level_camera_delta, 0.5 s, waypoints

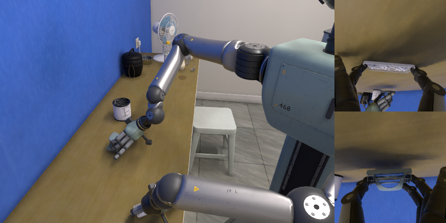R -210 672 865, -71 68 17, -22 1 -98, 89, tips 0 -56 149, 23 104 128, 0 51 148, -23 34 148. L -55 707 540, -24 85 48, -89 0 -45, 100, tips 0 57 145, 23 -103 129, 0 -61 147, -23 -103 129. Camera 724, 0 52 86, 100 -1 0

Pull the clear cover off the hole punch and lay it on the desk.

R498527506500506500485t500518501i500500500m500486500r500487498 L500502500500500500485t500484501i500499500m500522502r500499500
